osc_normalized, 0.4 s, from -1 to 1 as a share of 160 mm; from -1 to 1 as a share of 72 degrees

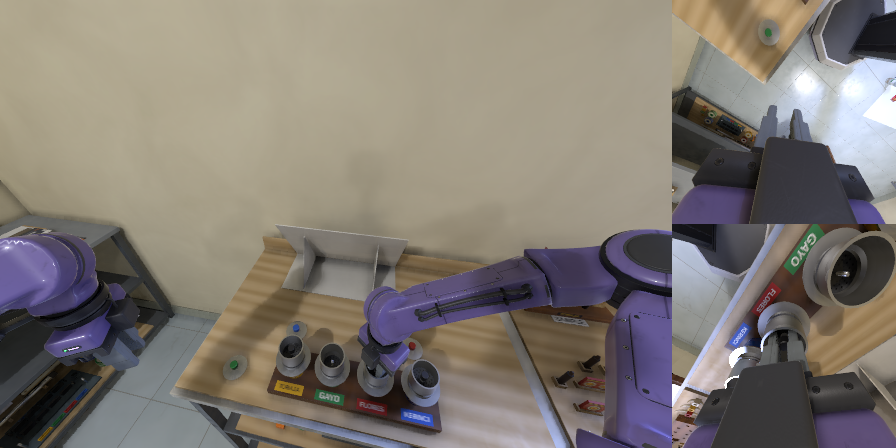R 359 -151 139, 0 0 -100, 87 49 0, 14. L 390 299 303, 0 0 -100, -99 -14 0, 21. Base. Camera 135 -15 714, 80 -14 -58, -18 -98 0

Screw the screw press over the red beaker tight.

[0.002, 0.001, 0.000, -0.001, -0.005, -0.668, 0.86, 0.000, 0.000, 0.000, 0.000, 0.000, 0.000, 0.54, 0.000, 0.000, 0.000]
